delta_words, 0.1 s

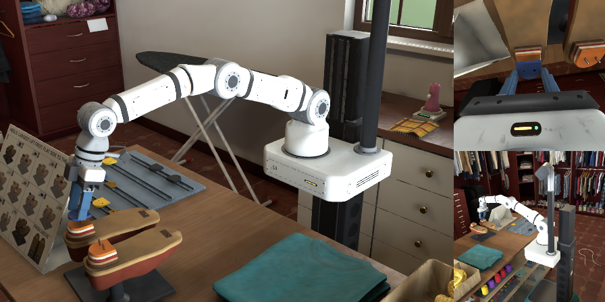R -364 605 1034, -28 94 -19, 58 1 -81, 47. Base. Camera 806, -1 41 91, 100 2 0

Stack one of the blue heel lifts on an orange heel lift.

R down 9 close 10
